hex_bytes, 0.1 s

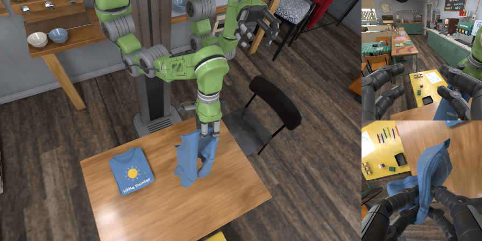R 125 605 308, 12 96 -25, -19 27 94, 0, tips 17 -5 148, 18 9 148, -18 7 148, -18 -7 148. L 265 403 524, 15 22 -96, -99 0 -15, 50, tips 19 33 147, 18 -33 147, -18 -33 147, -18 33 146. Base. Camera 1205, 6 86 50, 100 -6 0

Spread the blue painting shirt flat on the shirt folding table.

800800800800800800FFF8008008008008008008008008008008008008008008008008008009A1800800800800800800800800800800800800800800800
